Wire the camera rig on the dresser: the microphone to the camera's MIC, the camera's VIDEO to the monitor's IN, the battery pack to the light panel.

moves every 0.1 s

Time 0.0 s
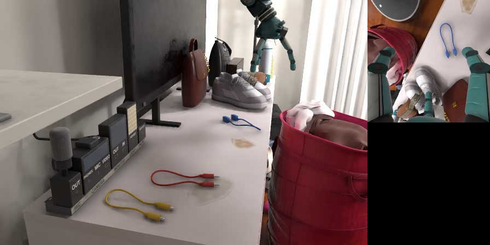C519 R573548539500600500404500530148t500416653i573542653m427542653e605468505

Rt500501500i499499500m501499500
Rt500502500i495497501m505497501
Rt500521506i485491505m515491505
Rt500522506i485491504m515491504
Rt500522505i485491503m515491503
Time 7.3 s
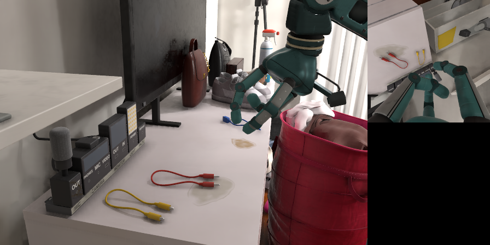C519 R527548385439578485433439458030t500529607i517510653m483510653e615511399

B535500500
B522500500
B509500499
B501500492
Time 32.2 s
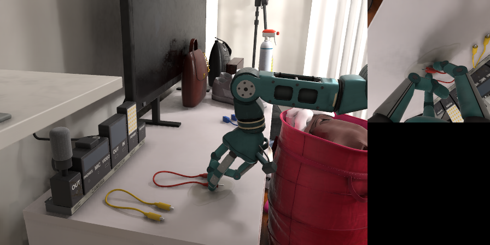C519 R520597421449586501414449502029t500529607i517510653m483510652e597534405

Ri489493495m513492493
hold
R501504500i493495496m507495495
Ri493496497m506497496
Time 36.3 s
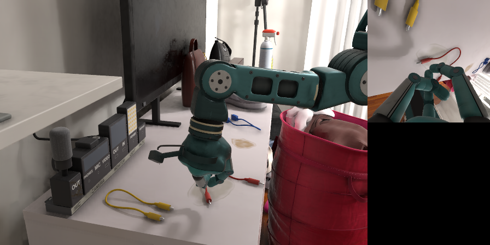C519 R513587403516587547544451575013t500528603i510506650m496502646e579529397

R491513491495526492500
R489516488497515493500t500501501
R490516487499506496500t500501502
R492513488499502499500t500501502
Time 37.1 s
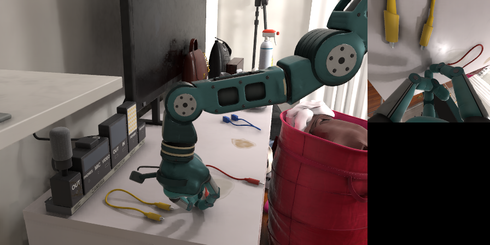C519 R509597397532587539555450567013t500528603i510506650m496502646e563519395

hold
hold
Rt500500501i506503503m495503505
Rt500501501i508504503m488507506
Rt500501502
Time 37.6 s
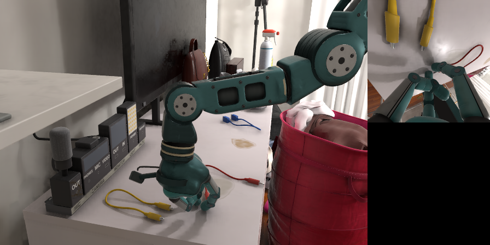C519 R509596397532587538555450567022t500529604i515508652m490506651e563519395

Rt500501502m490506503
Rm493504501
Rt500499498m497502500
Rt500499497
Rm501499500
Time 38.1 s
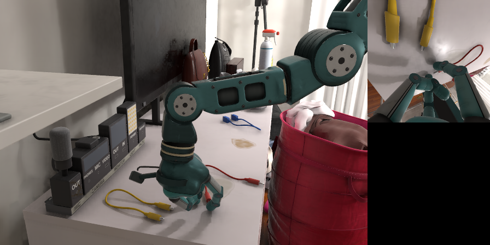C519 R509596397532587538555450567029t500529603i517510653m482510652e563519395

hold
hold
R500493500t500500501
R500487501499499500500
R502483506492496502500t500501502
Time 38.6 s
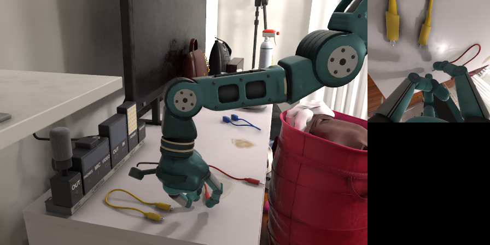C519 R508594397531587538555451568029t500529603i517510653m483510652e564520395

R505481512483491505500t500501502
R507480519473484509500t500501503
R508480524466479511500
R508481525463478514500t500500501
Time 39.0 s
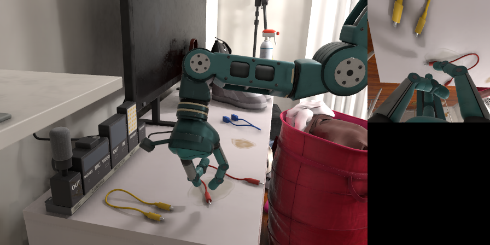C519 R511586403515598510542484590029t500530607i517510653m483510652e575526405

R507482524463480516500
R507486521465485516500
R505488518468490515500
R504491514472495511500
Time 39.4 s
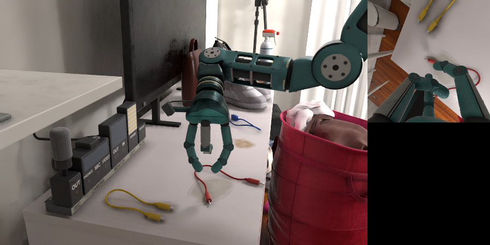C519 R513579410495592462518538591029t500529607i517510653m483510652e577526419

R502493511478498506500
R501497506487500502500
hold
R500500499
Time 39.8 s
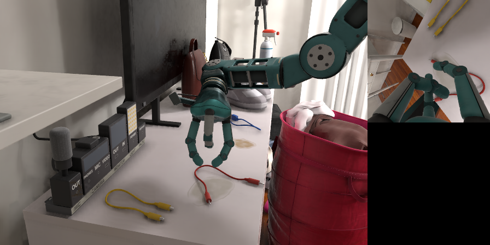C519 R513577413490582443513558581029t500530607i517510653m483510652e575523425

hold
hold
R500505500e500505500
R500513501e500513500
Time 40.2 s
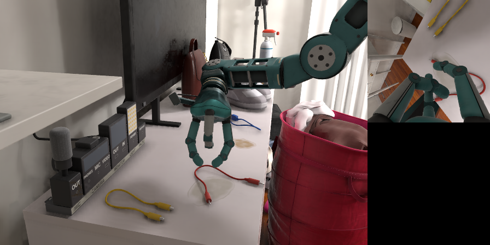C519 R513578413490582444514557581029t500530607i517510653m483510652e575523425

R500520500e499519501
R500522500e499520501
R500518500e500520500
R500511500e500515500
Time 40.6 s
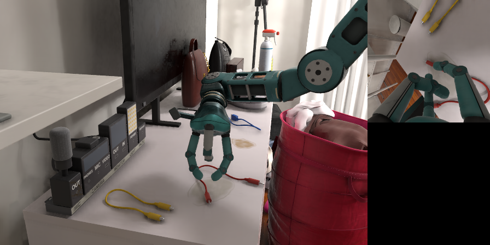C519 R513586413490582444514557581029t500530607i517510653m483510652e575531425

hold
hold
hold
hold
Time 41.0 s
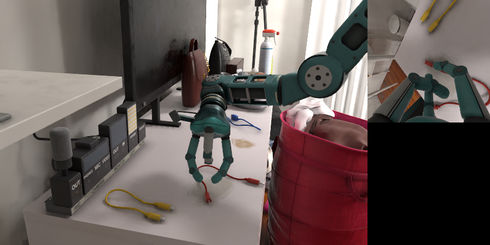C519 R513587413490582444514557581029t500530607i517510653m483510652e575533425

R500502500500499500500
R500509499500494500500
R500517496500491500500
R500517495500493500500
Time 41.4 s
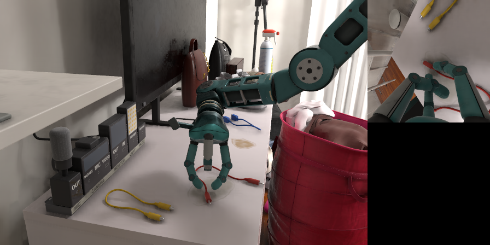C519 R513592412495582443507557582029t500529607i517510653m483510652e570530427

R500514494
R500509497
R501507499
Rm499501501
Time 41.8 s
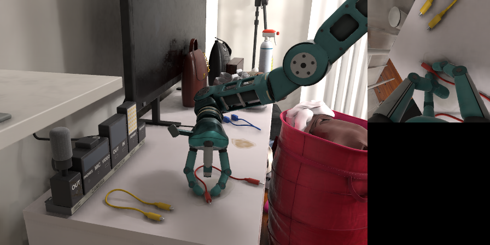C519 R513595411495582443505558582027t500530607i516509651m485509651e567527428

Ri503502502m497502502
Ri504503503m495503503
Ri506504504m493504504
Ri494496501m506496501
Ri487492493m513492493
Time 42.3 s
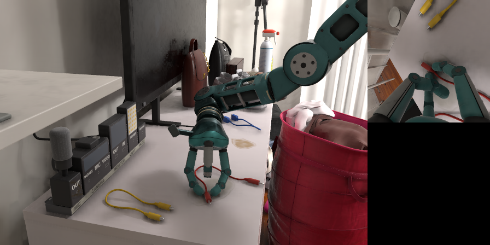C519 R513595411495582443506558582026t500530607i515509652m485508652e567527428

hold
Ri495497496m505497496
Ri497499498
Ri498500499
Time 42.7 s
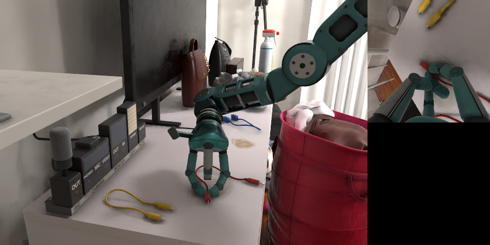C519 R513596411496582443506557582017t500530607i509505649m491505649e567527428

Rt500499497i496499498
Ri495498498m505497497
hold
hold
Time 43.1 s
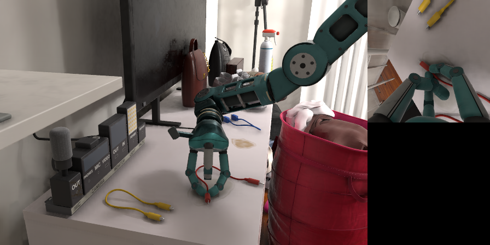C519 R513596411496582443506557582016t500529604i509505649m491505649e567527428

R499496500
R499490500
R499480499
R500475499t500501501i495497497m506496496
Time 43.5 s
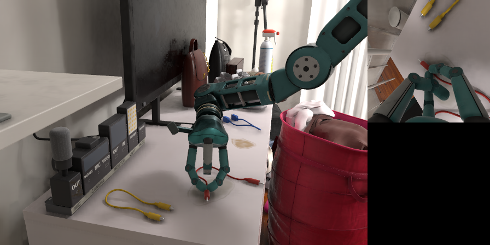C519 R513592411496582443506557582014t500529604i508505649m492505649e569529427

R501482499t500501502i493496496m508495495
R501493500i492495495m509495494
Rt500499498i491495494m510494493
hold
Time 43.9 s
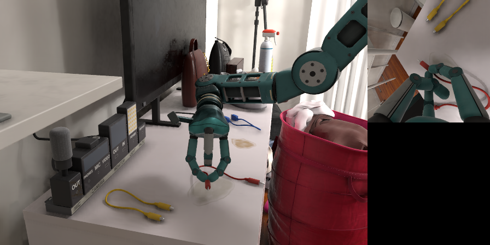C519 R513587411496582443506557582014t500529605i507504649m492504648e571531425

Rm511494492
hold
R494498498499501503500
R479492493499504509500
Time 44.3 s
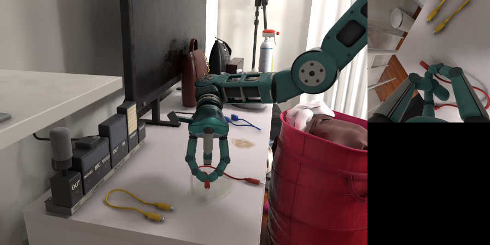C519 R512587410494582443506558581014t500528603i507504649m492504648e571531425

R465484487499507516500
R458476483499510522500
R458468482498511525500
R462461484498511526500
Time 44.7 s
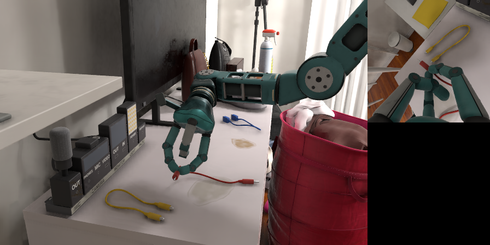C519 R495577404465575444499560580014t500528603i507504649m492504648e573534421

R466456487497511525500
R470452489495512524500
R472450491493513523500
R475449494491513521500
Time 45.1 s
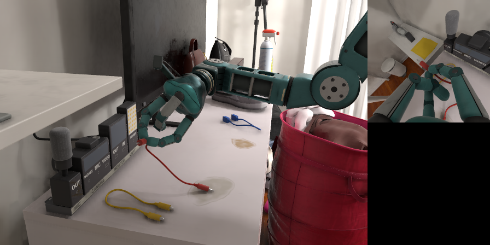C519 R481557400433554449492563578014t500528603i507504649m492504648e579537416

R477448497490513520500
R479447501488515519500
R480447504485516517500
R481447509482518515500
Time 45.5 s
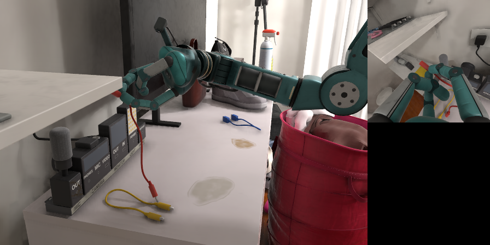C519 R471534400413526459489573568014t500528603i507504648m492504648e581539413

R481450514478520513500
R483460520474523508500
R484476524472524502500
R487499523471523494500t500500499
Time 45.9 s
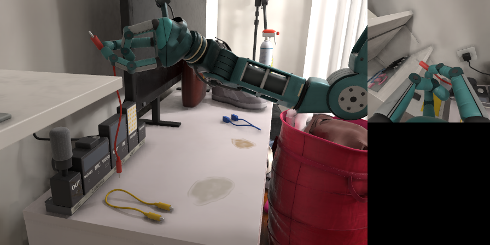C519 R463516409401505484498591541013t500528603i507504648m493504648e583540409

R491521519473521486500
R495542513478519480500
R498551508485516477500t500500501
R501551504490512478500
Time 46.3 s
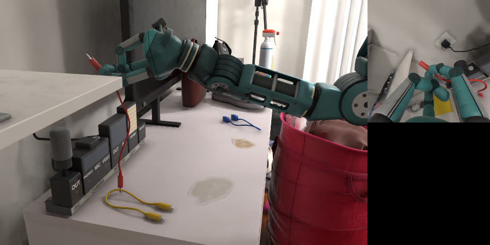C519 R461531415404528506529596507013t500528602i507504648m493504648e586541405

R502546503493510480500t500501502
R504549501495510479500
R507553500495510477500
R509557497495509476500
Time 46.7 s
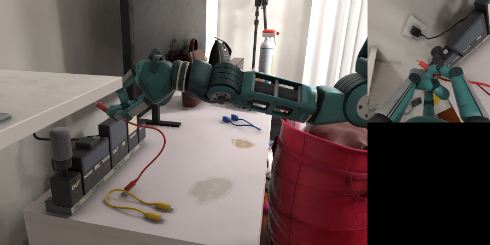C519 R463553416419556515556583493014t500529604i507504648m493504648e585541403

R510558495494508475500
R511556492493507475500
R512553490492505475500
R507541493494503480500
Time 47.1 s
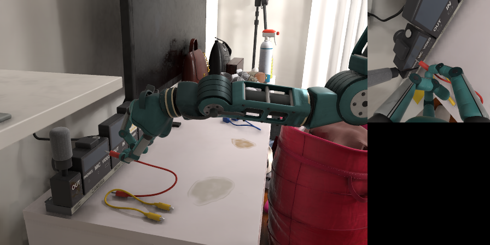C519 R468577413446583515580556479014t500529604i507504648m493504648e580539401

R497523498497502489500
R491511501
R490505502
R493502502
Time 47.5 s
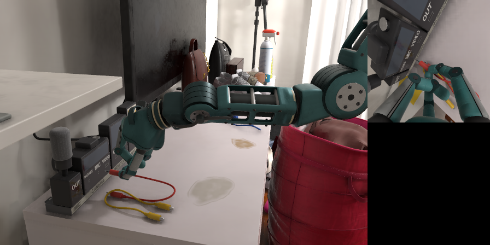C519 R466585413454588513585548476014t500529604i507504648m493504648e573536401

R496500501
hold
hold
R496501503498500493500
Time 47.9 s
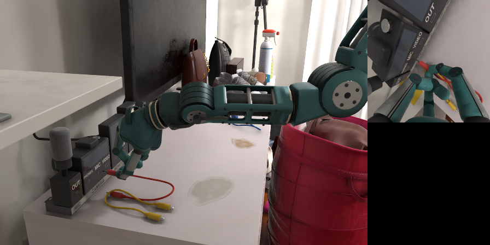C519 R465585413454588513584548476014t500529604i507504648m493504648e572536401

R493502505497500488500
R493500504497500490500
hold
hold
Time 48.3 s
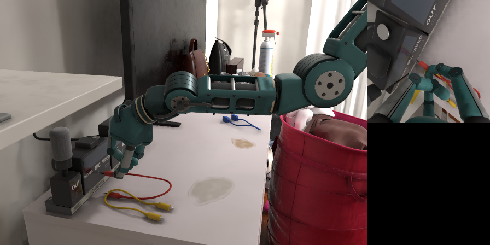C519 R463585415465593510590536474014t500529604i507504648m493504648e565531402

hold
hold
hold
R500501499
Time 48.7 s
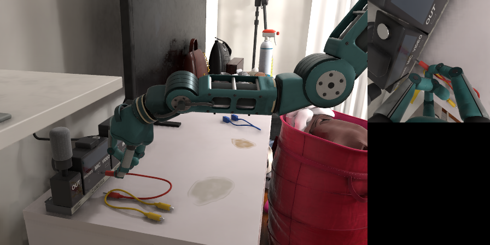C519 R464585415465593510590536474014t500529604i507504648m493504648e565531402

R500501498
R498500499
R495499500
R494499501
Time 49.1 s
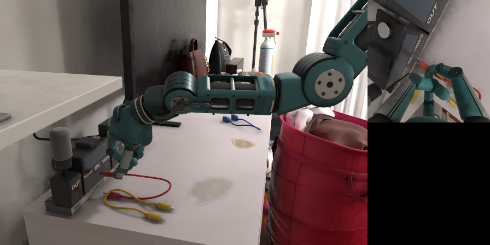C519 R463585414465593510590536474014t500529604i507504648m493504648e564531402

R495499502
R497500501
hold
hold
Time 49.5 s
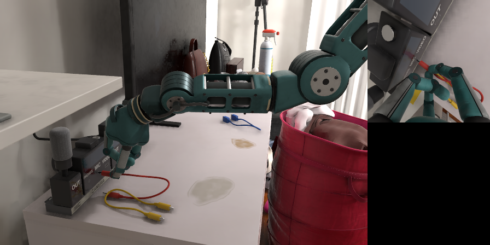C519 R461585415465593510590536474014t500529604i507504648m493504648e563530402

hold
hold
R499501500
R497501501
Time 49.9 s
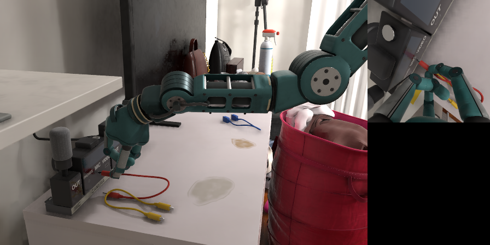C519 R461586414465593510590536474014t500529604i507504648m493504648e563530402

R495500501
R493500502
R491499502
R491499503
